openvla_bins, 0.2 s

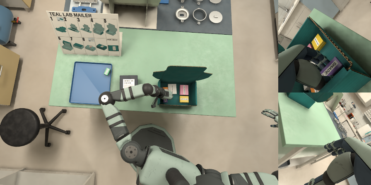R 782 163 969, -11 3 99, -55 -84 -3, 81, tips 12 -10 103, 18 88 105, 3 90 106, -11 90 102. L 180 37 1083, -1 17 98, -100 -3 0, 24, tips 13 -19 104, 18 -56 105, 3 -56 105, -11 -55 102. Base. Camera 1964, 1 -18 -98

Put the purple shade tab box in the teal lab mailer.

128 128 128 128 128 128 255 128 128 128 128 128 128 128 128 128 128 128 128 128 130 135 128 128 128 26 128 128 128 128 128 128 128 128 128 128 128 128 128 128 128
